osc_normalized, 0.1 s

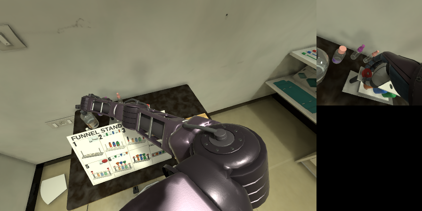R 642 -122 130, 1 1 -100, 64 -77 0, 21, tips 12 22 104, 20 56 105, 5 57 105, -8 34 51, -17 33 46. Base. Head -42 52. Camera 106 -50 742, 45 -41 -79, -68 -74 0

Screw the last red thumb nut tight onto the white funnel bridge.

[0.000, -0.006, 0.002, 0.002, 0.011, 0.251, 0.36, -0.002, -0.014, 0.001, -0.001, 0.016, 0.002, -0.001, 0.017, 0.002, 0.000, 0.000, 0.000, 0.000, 0.000, 0.000, 0.000, 0.000, 0.000, 0.000, 0.000]
